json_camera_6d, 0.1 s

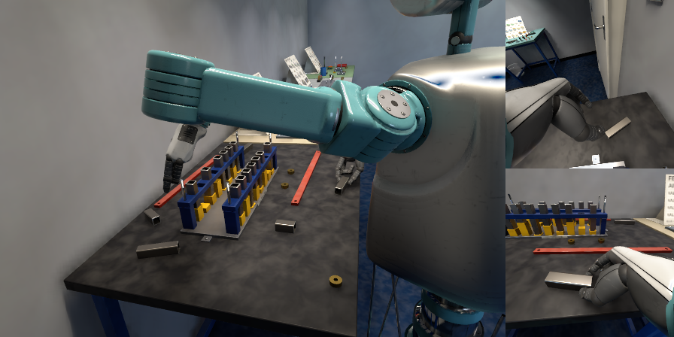R 308 40 1079, -36 93 -13, -75 -20 62, 8, tips 13 31 123, 20 64 125, 6 44 66. L -187 26 734, -35 78 52, 1 -55 84, 28, tips 15 -17 124, 15 -76 125, 6 -44 74. Base. Camera 502, -8 -92 -39
{"right": {"position": [0.308, 0.040, 1.079], "rotation": [-0.551, -0.321, -0.770, -0.755, -0.201, 0.624], "gripper": 0.008, "thumb": [0.013, 0.031, 0.123], "index": [0.020, 0.064, 0.125], "middle": [0.006, 0.044, 0.066]}, "left": {"position": [-0.187, 0.026, 0.734], "rotation": [-0.938, -0.295, -0.183, 0.009, -0.547, 0.837], "gripper": 0.028, "thumb": [0.015, -0.017, 0.124], "index": [0.015, -0.076, 0.125], "middle": [0.006, -0.044, 0.074]}, "base": [0.000, 0.000, 0.000]}

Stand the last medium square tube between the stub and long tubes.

{"right": {"position": [0.309, 0.041, 1.079], "rotation": [-0.552, -0.321, -0.770, -0.754, -0.202, 0.625], "gripper": 0.000, "thumb": [0.022, 0.059, 0.112], "index": [0.020, 0.036, 0.113], "middle": [0.006, 0.044, 0.064]}, "left": {"position": [-0.187, 0.026, 0.734], "rotation": [-0.938, -0.295, -0.183, 0.009, -0.547, 0.837], "gripper": 0.028, "thumb": [0.015, -0.017, 0.124], "index": [0.015, -0.076, 0.125], "middle": [0.007, -0.044, 0.073]}, "base": [0.000, 0.000, 0.000]}
